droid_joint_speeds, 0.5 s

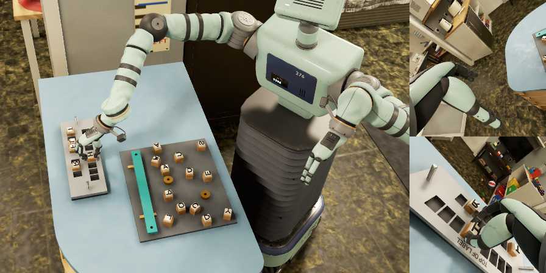R joints 105 60 -120 73 -120 52 -108, 674 -370 39, 0 1 -100, 83 -56 0, 21, tips 14 22 104, 18 55 106, 4 55 105. L joints 89 89 -37 115 124 -113 87, 484 283 336, 0 0 -100, -100 0 0, 81, tips 13 10 103, 18 -89 104, 3 -90 105. Torso joints 182. Base. Camera 1359 541 1308, -57 -39 -72, -63 77 8

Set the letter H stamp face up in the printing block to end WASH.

[-0.01, -0.01, 0.00, -0.01, -0.01, 0.00, 0.01, 0.93, -0.002, -0.001, 0.002, 0.000, 0.000, 0.000, 0.000, 0.000, 0.000, 0.00, 0.00, 0.00, 0.00, 0.00, 0.00, 0.00, 0.00, 0.000, 0.000, 0.000, 0.000, 0.000, 0.000, 0.000, 0.000, 0.000, 0.000, 0.000, 0.000, 0.000]
